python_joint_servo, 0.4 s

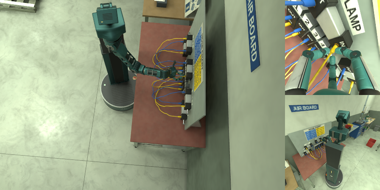R joints -53 25 89 43 -95 34, 324 524 271, 23 79 -57, 91 3 41, 19, tips 0 -18 152, 15 9 153, -15 9 153. Torso joints 835. Base. Camera 973 -48 2122, -29 10 -95, 25 97 3
arm.servo_j([-0.933, 0.434, 1.562, 0.747, -1.650, 0.594])
arm.gripper.move(0.019)
arm.move_thumb(0.000, -0.018, 0.152)
arm.move_index(0.015, 0.009, 0.153)
arm.move_middle(-0.015, 0.009, 0.153)
torso.move(0.835)
base.move(0.000, 0.000, 0.000)

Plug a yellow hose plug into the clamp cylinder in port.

arm.servo_j([-0.926, 0.384, 1.592, 0.765, -1.583, 0.545])
arm.gripper.move(0.018)
arm.move_thumb(0.000, -0.017, 0.152)
arm.move_middle(-0.016, 0.009, 0.153)
